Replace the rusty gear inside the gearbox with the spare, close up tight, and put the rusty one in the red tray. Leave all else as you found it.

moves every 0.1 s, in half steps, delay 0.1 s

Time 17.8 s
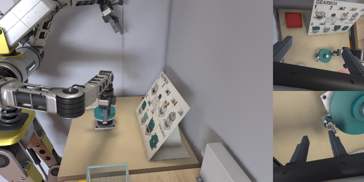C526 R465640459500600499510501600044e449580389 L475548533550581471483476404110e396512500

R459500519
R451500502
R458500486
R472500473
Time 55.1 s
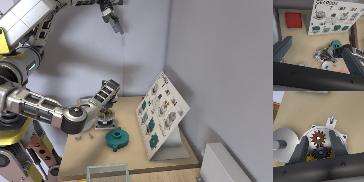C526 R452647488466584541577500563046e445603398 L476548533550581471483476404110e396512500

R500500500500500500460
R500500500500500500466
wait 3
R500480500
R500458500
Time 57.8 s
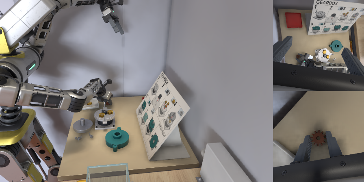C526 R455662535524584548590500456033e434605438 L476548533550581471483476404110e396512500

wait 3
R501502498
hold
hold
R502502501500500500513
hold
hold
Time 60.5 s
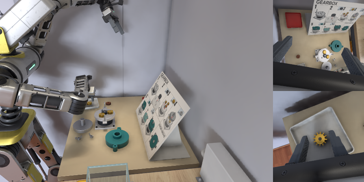C526 R423656533498584554600500504046e437605432 L476548533550581471483476404110e396512500

R503524497
R502526499
R500518500
hold
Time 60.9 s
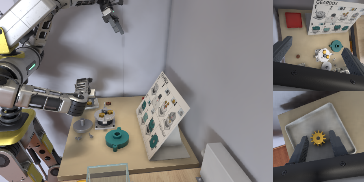C526 R423661532498585553600500504046e436607432 L476548533550581471483476404110e396512500

R500502500
hold
hold
R500500500499500502460
R500500500499500502460
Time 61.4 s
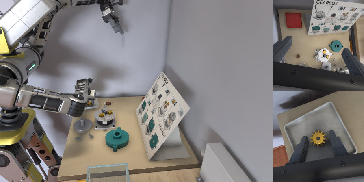C526 R423662532498584553600500504046e436607432 L476548533550581471483476404110e396512500

R500500500500500500466
hold
hold
hold
R500480500
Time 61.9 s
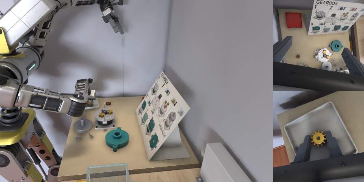C526 R423662532497585553600500505033e436607432 L476548533550581471483476404110e396512500

R503458497
R511438484500494500500
R522430467498486499500
R537440444496476499500
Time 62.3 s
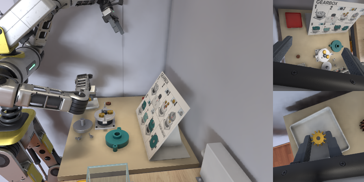C526 R425652530496585553600500508033e438604431 L475548533550581471483476404110e396512500

R548456429496468501500
R552466422498466501500
R553468420498466501500
R553466420499466502500
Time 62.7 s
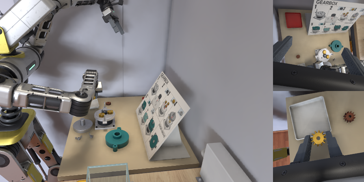C526 R435642515485586549595500530033e445597418 L476548533550581471483476404110e396512500

R553466420499466502500
R553468420502466501500
R552472424502466501500
R545500434501470502500
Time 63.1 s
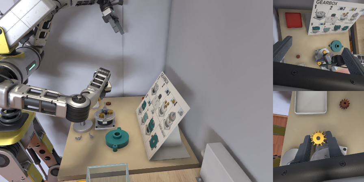C526 R446635497472585544585500553033e448594404 L476548533550581471483476404110e396512500

R536528448501478502500
R519544470501488502500
R507540490
R500524500
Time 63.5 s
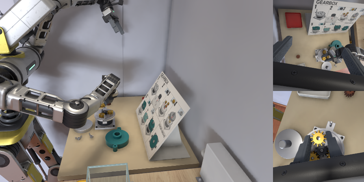C526 R452640488465584541577501564033e447596398 L476548533550581471483476404110e396512500

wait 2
R500500500
hold
R500504500501502498500
R500508500
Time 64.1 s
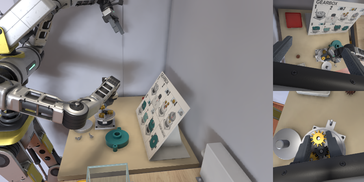C526 R453642488465584541577501564033e447597398 L476548533550581471483476404110e396512500

R500512500
R500512500
R500510500
R500512500
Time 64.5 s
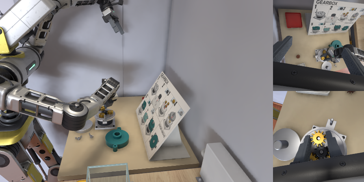C526 R452644488466585541577500564033e446598398 L475548533550581471483476404110e396512500

R500510500
R500510500
hold
hold
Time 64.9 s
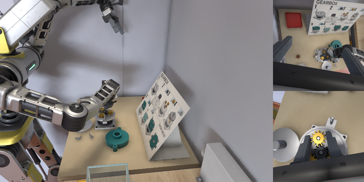C526 R452647488466585541577500564033e446599398 L476548533550581471483476404110e396512500

R500502500500502500511
hold
hold
hold
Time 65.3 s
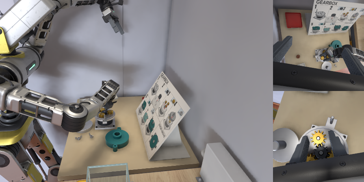C526 R452647488466584542578500563044e446600398 L476548533550581471483476404110e396512500

R500496500
R500478500
R500456500
R493436494496510499500
R486430490492522498500
